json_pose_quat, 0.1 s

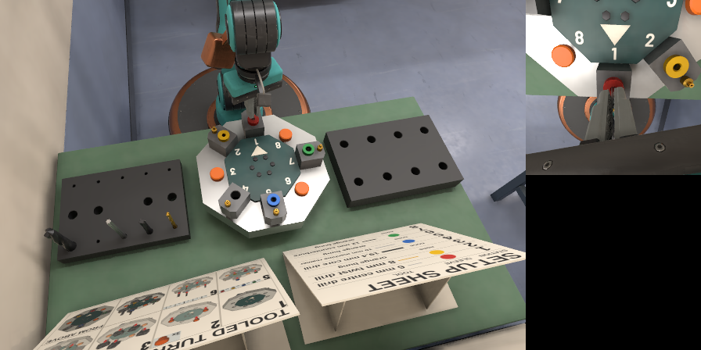R 409 45 155, 0 0 -100, 43 -90 0, 5. Camera 905 34 777, -47 4 -88, 3 100 3
{"arm": {"position": [0.409, 0.045, 0.155], "rotation": [0.001, -0.976, -0.218, -0.001], "gripper": 0.005}}

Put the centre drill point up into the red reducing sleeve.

{"arm": {"position": [0.410, 0.044, 0.149], "rotation": [0.002, -0.976, -0.218, 0.000], "gripper": 0.000}}
